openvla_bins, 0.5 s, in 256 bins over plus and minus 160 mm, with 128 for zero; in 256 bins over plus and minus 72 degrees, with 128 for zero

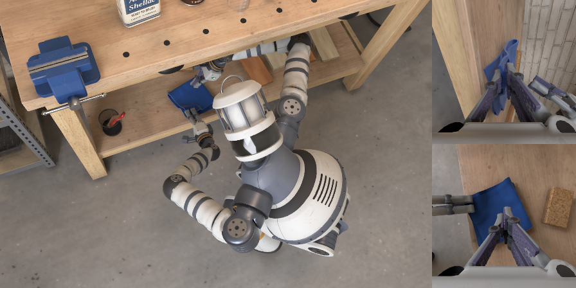R -80 -251 1774, -52 40 76, -20 -92 34, 0. L -106 -127 1795, -38 -69 61, -5 -64 -76, 7. Camera 1664, 8 -37 -93

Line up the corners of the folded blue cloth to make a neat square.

128 128 128 128 128 128 0 125 130 128 128 128 128 12
